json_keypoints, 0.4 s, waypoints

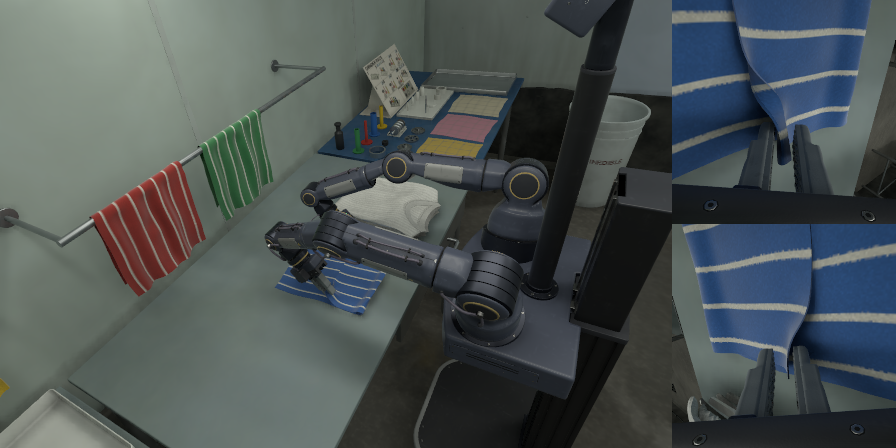R 538 -97 854, -64 0 -77, 77 0 -64, 14. L 514 127 856, -64 0 -77, -77 0 64, 14. Base. Camera -3 812 1772, 44 -66 -61, -87 -48 -11
{"right": {"points": [614.3, -97.7, 946.5, 524.5, -97.4, 865.0, 550.6, -97.6, 843.3]}, "left": {"points": [591.3, 126.4, 948.2, 501.4, 126.7, 866.9, 527.3, 126.6, 845.2]}, "base": [0.0, 0.0, 0.000]}

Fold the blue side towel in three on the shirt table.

{"right": {"points": [650.1, -95.3, 992.3, 586.3, -95.1, 889.2, 617.5, -95.3, 875.5]}, "left": {"points": [629.5, 129.7, 993.5, 565.6, 130.2, 890.5, 596.5, 130.2, 876.8]}, "base": [0.0, 0.1, 0.000]}
